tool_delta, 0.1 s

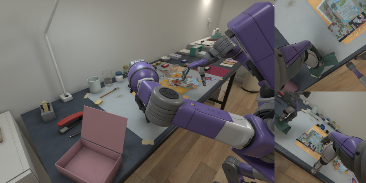R 290 359 701, 2 100 -1, -77 2 64, 96, tips 15 -12 123, 21 106 124, 4 106 125, -13 107 122. L 56 446 576, 48 66 -58, 43 -75 -50, 1, tips 15 -39 124, 21 -56 125, 5 -55 125, -13 -50 122. Camera 526, -2 51 86, 100 4 0

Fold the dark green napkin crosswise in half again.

R526512510503500482500t500500500 L501503508482502498499t500500499i500501499m500501499r500500500
